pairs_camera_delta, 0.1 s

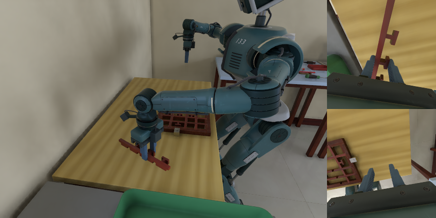R 149 -318 1237, -1 86 51, 17 -50 85, 39. L -52 155 674, 0 86 50, 61 -40 69, 33. Base. Camera 548, 0 -86 -50

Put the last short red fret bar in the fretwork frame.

R: position x=+0 y=+0 z=+0 | L: position x=+10 y=-14 z=+21 rotation rx=+0.0 ry=+8.2 rz=+4.8 grip=-33 | base forward=+0 left=+0 turn_left=+0.0
